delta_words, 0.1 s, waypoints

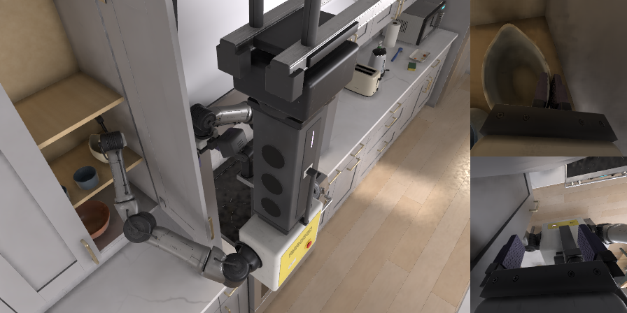R -145 941 950, 0 100 0, 65 0 76, 94. L -540 1005 1094, -31 67 67, 91 0 41, 9. Base. Camera 1892, -3 71 70, 100 4 0

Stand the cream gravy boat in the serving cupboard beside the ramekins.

R down 1 L right 0 tipleft 1 open 31 B500501500
